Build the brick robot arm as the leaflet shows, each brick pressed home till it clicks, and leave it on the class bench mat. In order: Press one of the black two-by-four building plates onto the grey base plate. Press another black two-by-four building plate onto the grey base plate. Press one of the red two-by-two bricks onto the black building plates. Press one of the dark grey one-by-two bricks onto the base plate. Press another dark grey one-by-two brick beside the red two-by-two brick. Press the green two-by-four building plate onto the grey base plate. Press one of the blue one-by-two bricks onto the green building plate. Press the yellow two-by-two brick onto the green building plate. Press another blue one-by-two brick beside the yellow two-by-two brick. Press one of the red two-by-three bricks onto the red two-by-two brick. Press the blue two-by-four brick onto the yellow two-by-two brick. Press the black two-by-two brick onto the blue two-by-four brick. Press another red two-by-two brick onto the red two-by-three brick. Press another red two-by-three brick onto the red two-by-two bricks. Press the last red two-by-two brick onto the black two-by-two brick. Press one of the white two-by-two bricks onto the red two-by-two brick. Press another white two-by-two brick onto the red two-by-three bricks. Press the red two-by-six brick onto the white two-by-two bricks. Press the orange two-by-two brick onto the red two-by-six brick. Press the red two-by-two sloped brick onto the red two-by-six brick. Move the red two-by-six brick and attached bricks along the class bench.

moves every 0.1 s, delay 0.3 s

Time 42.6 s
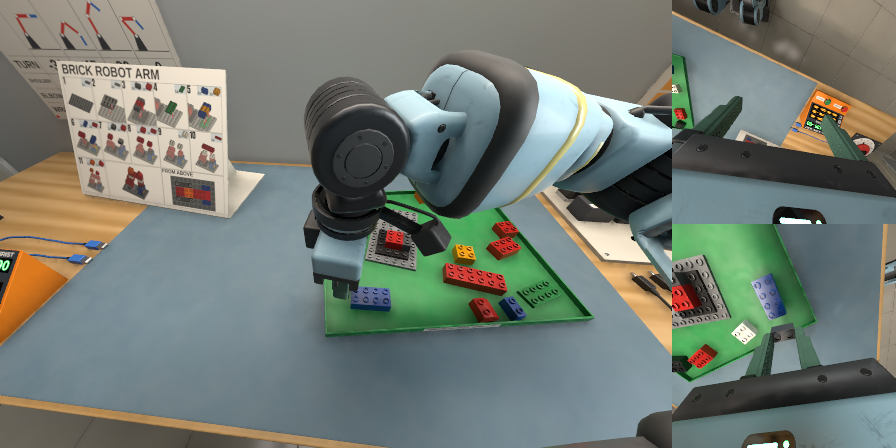C545 R508573296500600500477500403030e586527297 L412513262500600500400500491110e386479193 E495545

R522512539501502500500
R512517523
R504516509
R500512501
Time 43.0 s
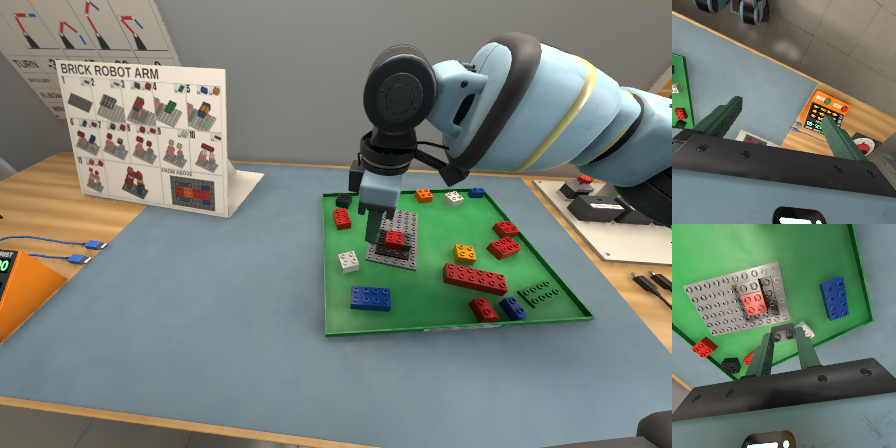C545 R521574319500600500474500403030e594530295 L412513262500600500400500491110e386479193 E495545

R500507500
R500503500
R500502500
hold
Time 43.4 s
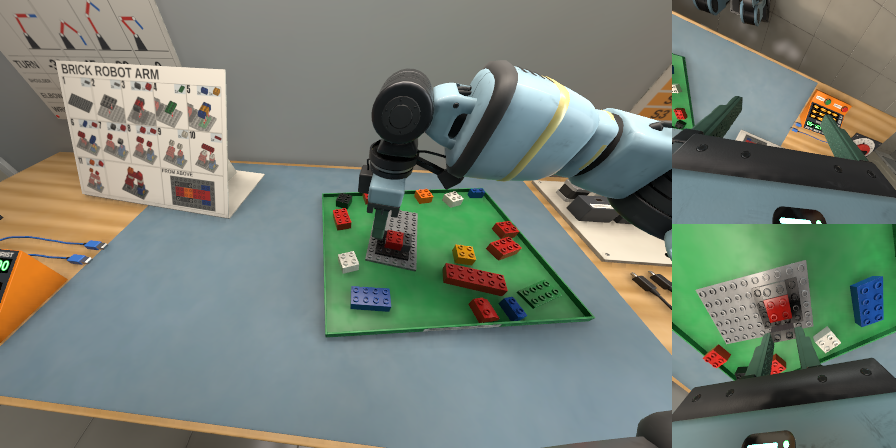C545 R523580323500600500474500403030e594533295 L412513262500600500400500491110e386479193 E495545

R499501500
hold
hold
hold
